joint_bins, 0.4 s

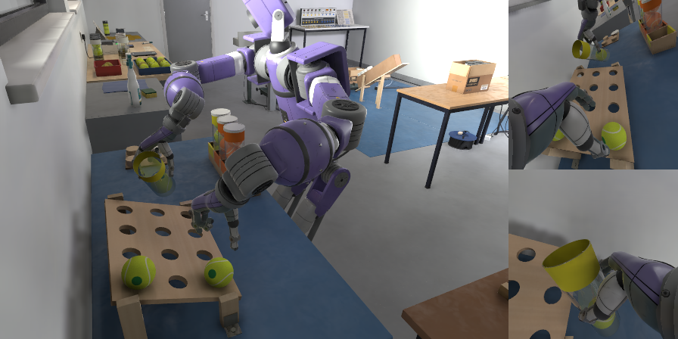R joints 107 -4 -91 80 47 -90 108, 539 148 189, 5 15 -99, 94 -35 0, 67, tips 15 6 125, 24 88 126, 6 88 126, -10 43 56. L joints 97 74 -72 56 121 -84 -83, 469 503 202, 1 0 -100, -46 89 0, 78, tips 15 0 124, 24 -93 125, 6 -93 126, -10 -40 66. Torso joints 456. Base. Camera 634 1078 668, -35 -81 -46, -92 40 0

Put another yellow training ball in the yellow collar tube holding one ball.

128 128 128 128 128 128 128 140 128 128 128 128 128 128 128 128 128 128 128 128 107 123 128 121 135 143 114 209 128 128 128 128 128 128 128 128 128 128 128 128 128 128 128 128
